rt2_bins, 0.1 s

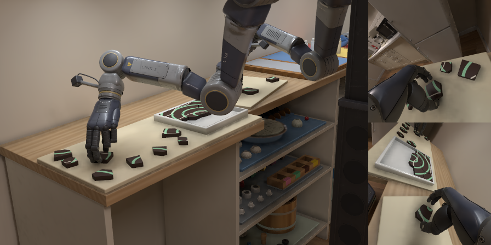R 483 -216 44, 1 2 -100, 42 91 2, 55, tips 15 12 124, 24 82 126, 7 82 126, -10 40 66, -21 39 60. L 422 418 33, -1 1 -100, 50 -86 -2, 55, tips 15 -11 125, 24 -82 126, 6 -82 125, -10 -40 66, -21 -39 59. Base. Camera -543 1140 532, 64 -69 -34, -74 -67 -4

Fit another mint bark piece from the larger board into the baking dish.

0 128 128 128 128 128 128 108 128 128 128 128 128 128 128 128 128 128 128 128 128 128 128 128 129 127 128 128 128 108 128 128 128 128 128 128 128 128 128 128 128 128 128 128 128 128 128 128
